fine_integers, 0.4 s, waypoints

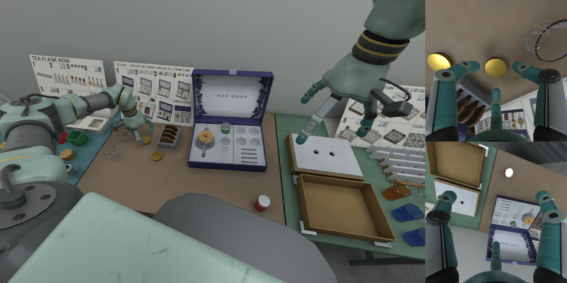R 441 -105 411, 0 0 -100, 0 100 0, 142, tips 0 -82 147, 71 41 147, -71 41 147. L 457 549 50, 0 -1 -100, -9 100 -1, 66, tips 0 41 146, 35 -20 146, -36 -20 147. Base. Head 22 52. Camera 96 30 690, 56 23 -80, 37 -93 0
44103,-10469,41145,-21,-31390,10,14210,0,-8183,14668,7076,4073,14673,-7073,4074,14674,45662,54905,4994,1352,-31371,126,6596,0,4077,14634,3545,-2043,14618,-3587,-2037,14674,0,0,0,3804,9150

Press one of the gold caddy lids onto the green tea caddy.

44095,-10468,41150,-22,-31392,11,14210,0,-8180,14669,7073,4070,14675,-7073,4070,14675,45837,54749,3709,-1066,-31412,-14,5280,0,3612,14601,3069,-1785,14590,-3024,-1774,14605,-6,6,1,3822,9144
